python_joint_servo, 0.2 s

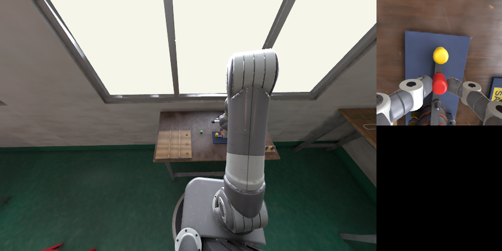R joints -14 33 -21 118 14 36 -39, 536 -32 834, 3 0 -100, 99 11 3, 14, tips 0 -20 175, 30 108 170, 0 18 177, -30 95 176. Torso joints 735. Base. Camera 13 164 1595, 59 6 -81, 10 -100 0
arm.servo_j([-0.249, 0.584, -0.371, 2.059, 0.247, 0.626, -0.686])
arm.gripper.move(0.014)
arm.move_thumb(0.000, -0.020, 0.175)
arm.move_index(0.030, 0.108, 0.170)
arm.move_middle(0.000, 0.018, 0.177)
arm.move_ring(-0.030, 0.095, 0.176)
torso.move(0.735)
base.move(0.000, 0.000, 0.000)

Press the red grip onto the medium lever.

arm.servo_j([-0.252, 0.580, -0.374, 2.059, 0.243, 0.632, -0.685])
arm.gripper.move(0.000)
arm.move_thumb(0.000, 0.007, 0.162)
arm.move_middle(0.000, -0.024, 0.154)
